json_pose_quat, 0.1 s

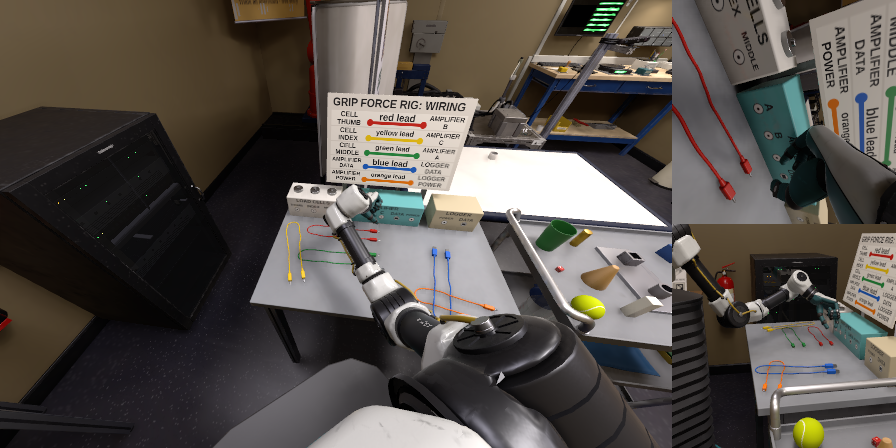R 509 -468 82, -27 -51 -82, 89 -46 0, 13, tips 15 27 124, 15 66 125, 6 44 75, -10 40 66, -22 40 60. Base. Camera 71 -49 650, 60 -35 -72, -50 -87 0
{"arm": {"position": [0.509, -0.468, 0.082], "rotation": [0.156, 0.816, 0.494, -0.257], "gripper": 0.013, "thumb": [0.015, 0.027, 0.124], "index": [0.015, 0.066, 0.125], "middle": [0.006, 0.044, 0.075], "ring": [-0.010, 0.040, 0.066], "little": [-0.022, 0.040, 0.060]}, "base": [0.000, 0.000, 0.000]}

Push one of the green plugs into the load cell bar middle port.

{"arm": {"position": [0.508, -0.467, 0.082], "rotation": [0.157, 0.816, 0.494, -0.256], "thumb": [0.015, 0.028, 0.125], "middle": [0.006, 0.043, 0.075], "ring": [-0.010, 0.040, 0.067]}, "base": [0.007, -0.013, 0.050]}
